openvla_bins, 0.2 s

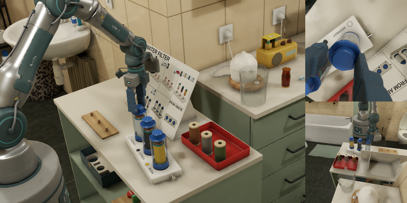R -47 9 1746, 10 87 49, 50 -47 73, 48. Base. Camera 1838, -10 -86 -50

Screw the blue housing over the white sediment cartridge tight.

122 128 130 120 57 89 135 128 128 128
